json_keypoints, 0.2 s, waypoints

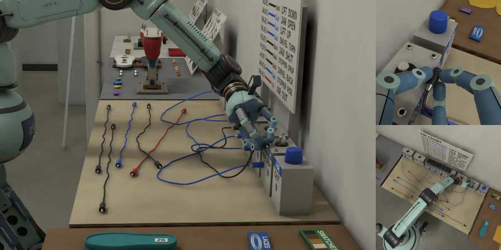R 674 -362 901, 29 -82 -49, -93 -12 -35, 12, tips 0 -17 146, 9 5 145, -11 8 146. Base. Camera 401 -1763 1344, 7 96 -28, 100 -6 2
{"arm": {"points": [639.6, -263.8, 960.8, 689.2, -360.2, 907.0, 659.7, -364.0, 896.0], "thumb": [0.0, -17.2, 146.2], "index": [8.9, 5.2, 144.6], "middle": [-11.4, 8.2, 146.1]}, "base": [0.0, 0.0, 0.000]}

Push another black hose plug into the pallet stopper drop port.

{"arm": {"points": [641.4, -263.9, 958.7, 691.0, -360.4, 904.9, 661.4, -364.2, 893.8], "index": [9.0, 4.8, 144.5], "middle": [-12.4, 7.8, 146.0]}, "base": [0.3, -0.6, 0.000]}
